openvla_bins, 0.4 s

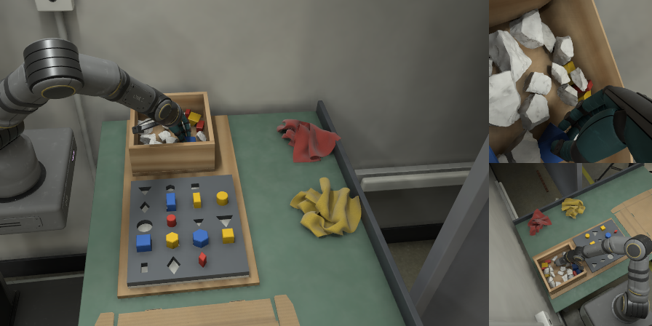R -163 -71 1318, 30 71 64, 2 -67 74, 11, tips 13 26 104, 18 50 106, 4 48 105. Base. Camera 897, 5 -74 -67

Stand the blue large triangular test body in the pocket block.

127 123 123 137 146 156 95 128 119 128 128 138 128 128 138 128 128 128 128
